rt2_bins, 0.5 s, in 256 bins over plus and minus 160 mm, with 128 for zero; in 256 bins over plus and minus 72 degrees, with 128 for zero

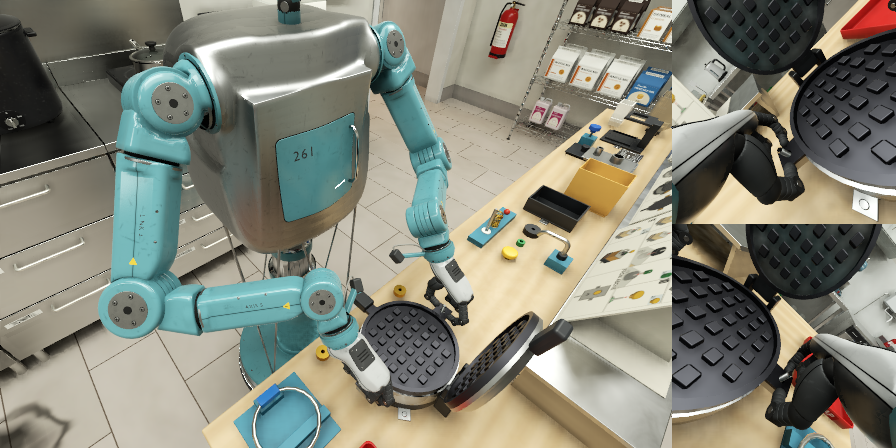R 443 -161 856, 2 0 -100, 100 -1 2, 14, tips 17 26 107, 17 66 108, 7 45 63. L 446 90 857, 2 1 -100, -100 -1 -2, 14, tips 19 -26 107, 27 -66 108, 6 -45 63. Base. Camera 578 -393 1495, -53 52 -67, 68 73 4

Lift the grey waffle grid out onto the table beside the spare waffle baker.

0 127 128 146 128 128 128 255 128 126 129 128 130 130 128 128 128 127 128 146 128 128 128 254 129 131 130 127 125 130 128 128 128 128 128 128
